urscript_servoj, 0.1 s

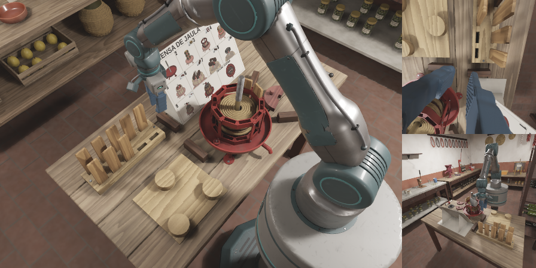R joints -2 39 95 0 46 111, 617 17 250, -1 0 -100, 95 -32 0, 26. Torso joints 255. Base. Camera 98 430 1029, 35 -43 -83, -79 -62 -1
servoj([-0.0309, 0.6822, 1.6515, -0.0068, 0.8102, 1.9368])
rq_move(181)
set_torso([0.255])
set_base([0.000, 0.000, 0.0000])

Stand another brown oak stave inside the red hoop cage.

servoj([-0.1046, 0.7320, 1.5905, -0.0006, 0.8143, 1.8726])
set_base([0.000, 0.000, -0.0001])
